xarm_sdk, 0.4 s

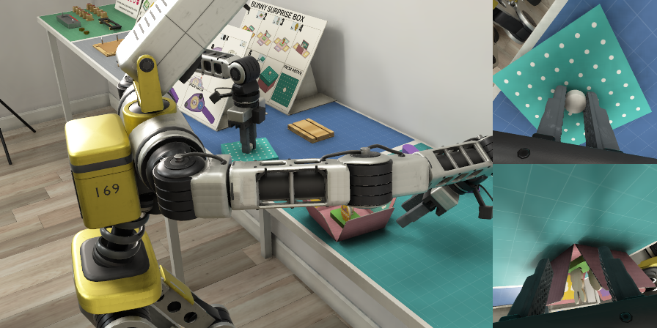R 507 -191 45, -51 44 -74, -66 -75 0, 51. L 314 252 38, 0 0 -100, 76 65 0, 20. Base. Camera -92 -1053 713, 26 84 -47, 95 -32 -5
right.set_servo_cartesian([506.8, -191.3, 45.0, 180.0, 42.3, -41.2])
right.set_gripper_position(393)
left.set_servo_cartesian([314.4, 251.6, 37.9, -180.0, 0.0, 130.2])
left.set_gripper_position(157)
base.move(0.0, 0.0, 0.0)

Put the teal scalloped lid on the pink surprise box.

right.set_servo_cartesian([506.8, -191.2, 45.2, 180.0, 42.3, -41.2])
left.set_servo_cartesian([314.7, 249.7, 60.8, -180.0, 0.0, 130.2])
left.set_gripper_position(96)
base.move(-0.1, 0.0, 0.0)
